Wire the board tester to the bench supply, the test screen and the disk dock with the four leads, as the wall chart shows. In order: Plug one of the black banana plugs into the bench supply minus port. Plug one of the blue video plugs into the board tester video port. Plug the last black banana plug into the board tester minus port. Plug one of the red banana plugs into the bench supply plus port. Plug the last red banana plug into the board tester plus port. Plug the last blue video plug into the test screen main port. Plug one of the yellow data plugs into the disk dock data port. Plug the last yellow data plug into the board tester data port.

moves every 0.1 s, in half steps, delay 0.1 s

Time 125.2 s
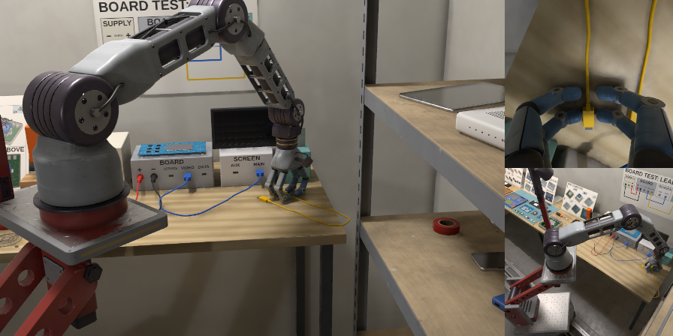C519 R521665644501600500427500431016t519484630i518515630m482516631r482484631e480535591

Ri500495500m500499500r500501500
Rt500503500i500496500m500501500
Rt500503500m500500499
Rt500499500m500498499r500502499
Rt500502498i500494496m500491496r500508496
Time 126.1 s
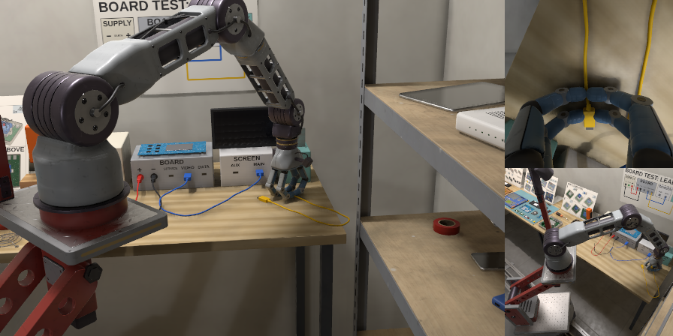C519 R521665644501600500427500431000t519490628i518505627m482514630r482486630e480535591

Rt500508496i500489494m500482490r500519490
Rt500507496i500490495m500484492r500518491
Rt500505497i500492496m500486493r500516493
Rt500504497i500494497m500488494r500513494
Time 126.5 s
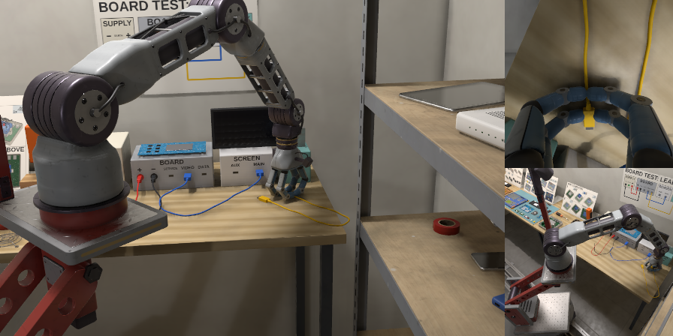C519 R521664644501600500427500431000t519490629i518505628m482514631r482486631e480535591

Rt500503499i500496499m500490496r500511496
Rt500502499i500498499m500492497r500509496
Rt500501499i500499500m500493497r500508497
Rt500500499i500500501m500494498r500507498
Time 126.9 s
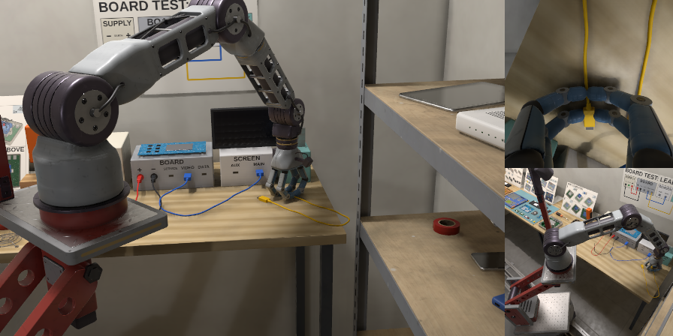C519 R521664644501600500427500431000t519490630i518505629m482514631r482486631e480535591

R502494500500504500500m500495498r500506498
R501484502500508500500t500499500i500501500
R503474503500518500500t500499501i500505501m500497499r500504498
R503470505500528500500m500496499r500505498
R507472506500534500500m500495499
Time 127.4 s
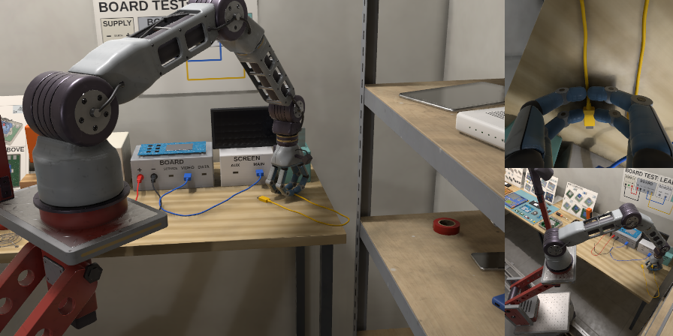C519 R521661644501600500421501438003t519489630i518508630m482515632r482486632e479532590

R508472508500536500500t500500501m500494498r500506498
R512474509500536500500m500493497r500507497
R514476511500536502500
R517484514500536500500m500492496r500508496
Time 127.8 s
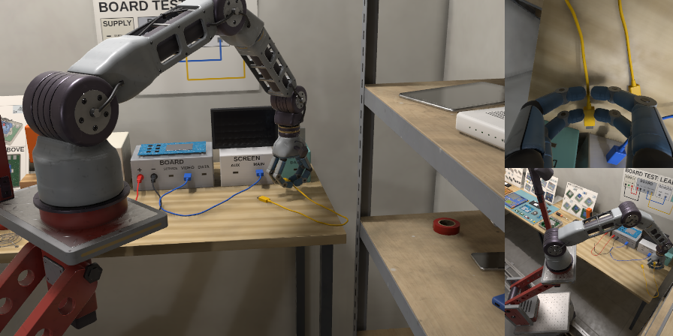C519 R523655646501600500408501460005t519489631i518511631m482514632r482486632e480530589

R521492517500536500500
R522498520500536500500m500491496r500509496
R524502522500534500500m500491495r500509495
R517504525500524500500m500490495r500510495
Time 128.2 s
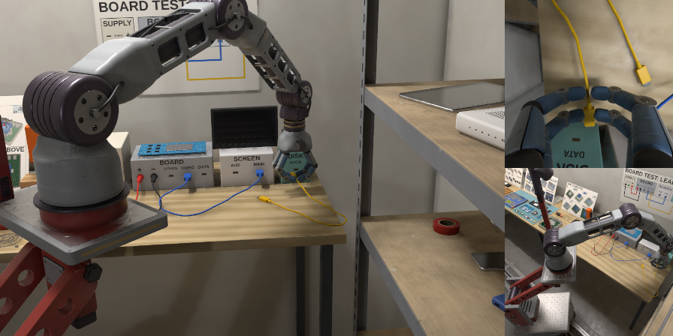C519 R527653650500600500401500485005t519489631i518511631m482514632r482486632e481535590

R510504525
R504502517m500489495r500511495
Rm500489494r500511494
Rm500488494r500512494
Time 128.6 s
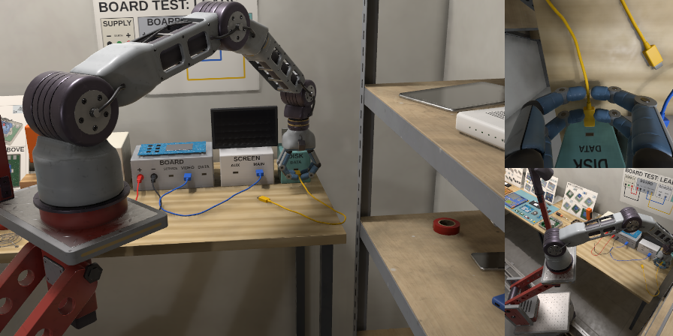C519 R529654654500600500400500493005t519489631i518511631m482514632r482486632e481539592

hold
Rm500487494r500512494
R501500506m500487493r500513493
R499500512
R499502514m500486493r500514493
R499502512m500486492r500514492
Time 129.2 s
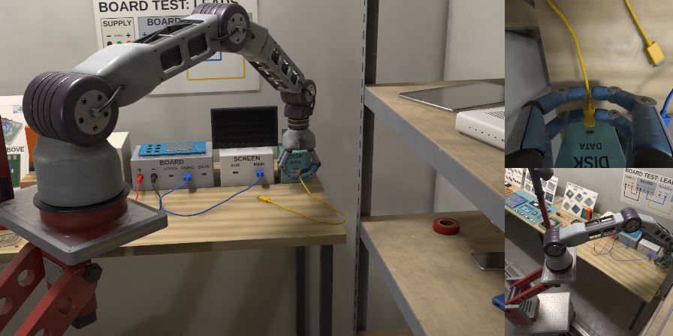C519 R529654656500600500400500493005t519489631i518511631m482514632r482486632e481541592

R500500510r500515492
R498500508m500485492
R498498508m500485491r500516491
R500498508t500501500i500499500m500489494r500511494
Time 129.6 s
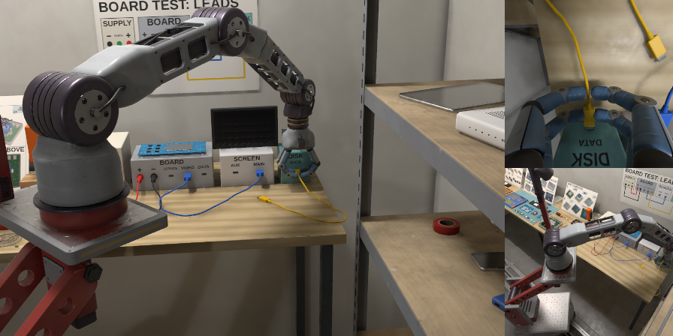C519 R529654657500600500400500493005t519489631i518511631m482514632r482486632e480543593

Rt500504500i500495500m500496498r500504498
R501500506t500505500m500497499r500503499
Ri500495500m500498499r500502499
Rt500504500i500494500
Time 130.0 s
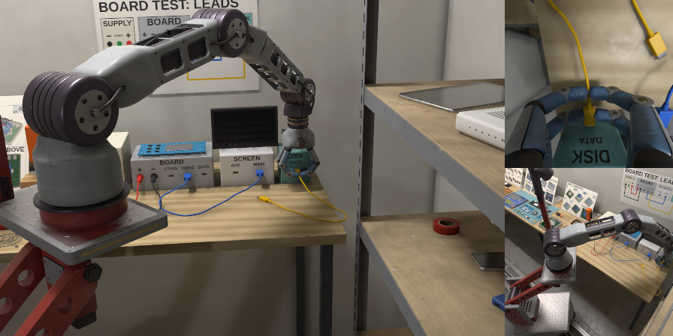C519 R529654658500600500400500493000t519492631i518508631m482515632r482486632e480543593

Rt500505499
Rt500502498i500496498m500496498r500504498
Rt500509492i500485489m500485491r500515491
Rt500516487i500477481m500476484r500524484
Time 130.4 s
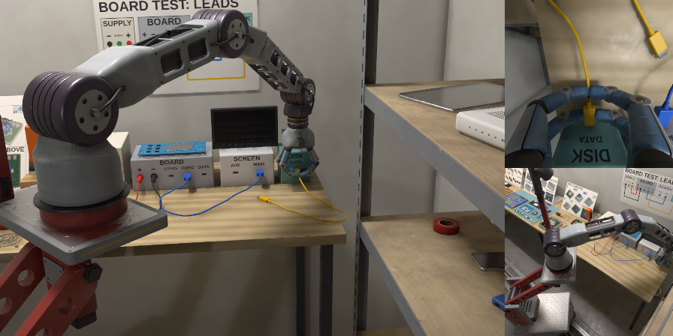C519 R529654658500600500400500493000t519492633i518507633m482515632r482486632e480543593

Rt500519485i500473477m500472480r500528480
hold
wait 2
R499500504
R499500506
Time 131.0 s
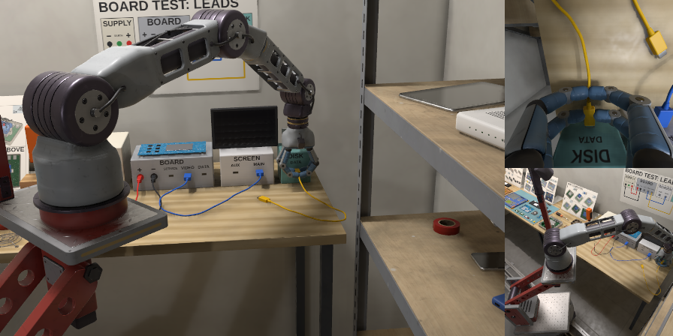C519 R529654658500600500400500493000t519493632i518506631m482514631r482486631e480544593

R500500508
R500500510
R499500512
R499500514
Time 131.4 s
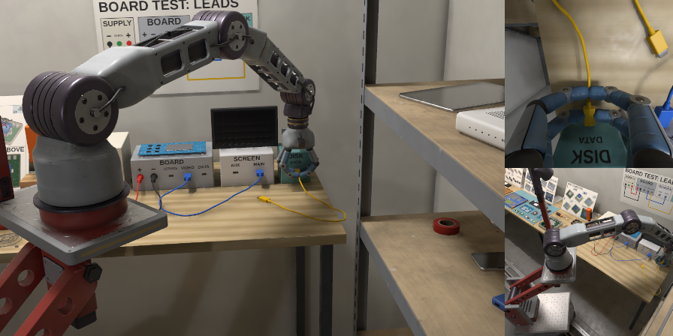C519 R529654659500600500400500493000t519493632i518506631m482514631r482486631e480544593

R498500516
R499498514
R499498514
hold
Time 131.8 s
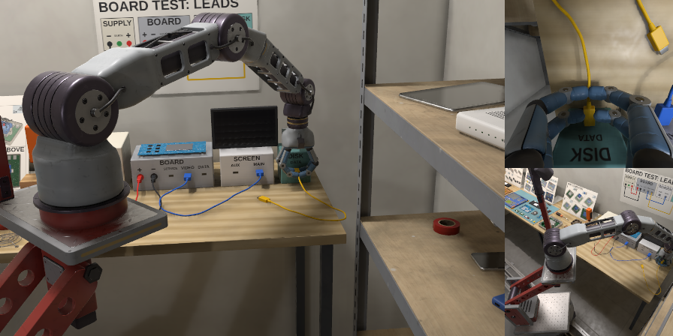C519 R529654660500600500400500493000t519493632i518506631m482514631r482486631e480546594

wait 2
R499498514
R498498516
R498500518
hold
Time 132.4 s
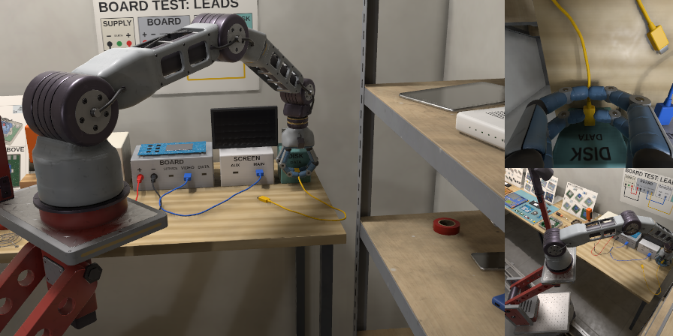C519 R529655660500600499400500493000t519493632i518506631m482514631r482486631e480546594

hold
hold
R500498508
R500498502
R500498498
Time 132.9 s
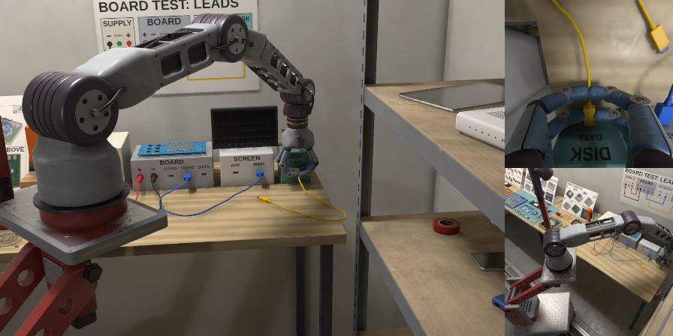C519 R529655660500600500400500493000t519493632i518506631m482514631r482486631e480545594

R499498498500500500500
hold
hold
hold
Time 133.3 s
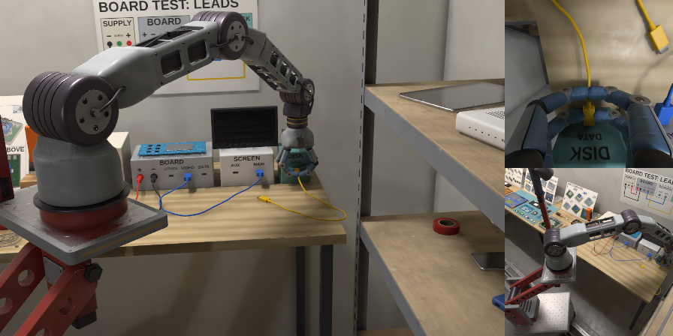C519 R529654660500600500400500493000t519493632i518506631m482513631r482486631e480544594

R500500502
R499500504t499517486i500474479m500474481r500527480
Rt500510491i500483486m500481487r500520487
Rt500494498i500502496m500497496r500503496
